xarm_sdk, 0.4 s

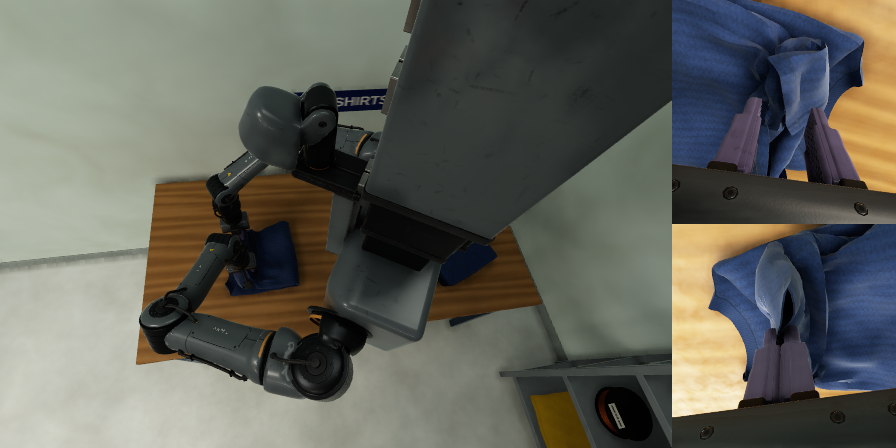R 500 -85 133, -6 9 -99, -80 -59 0, 4. L 420 22 122, 6 -8 -100, 81 59 0, 39. Base. Camera 55 273 1271, 10 -44 -89, -93 -37 8
right.set_servo_cartesian([500.4, -85.1, 133.0, -179.8, 6.0, -53.5])
right.set_gripper_position(37)
left.set_servo_cartesian([419.6, 22.3, 122.2, 179.9, 5.6, 126.3])
left.set_gripper_position(354)
base.move(0.0, 0.0, 0.0)

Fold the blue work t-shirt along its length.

right.set_servo_cartesian([500.4, -84.9, 133.1, -179.7, 6.0, -53.5])
right.set_gripper_position(23)
left.set_servo_cartesian([424.1, 20.5, 100.5, 179.8, 5.7, 126.3])
left.set_gripper_position(508)
base.move(0.1, 0.1, 0.0)
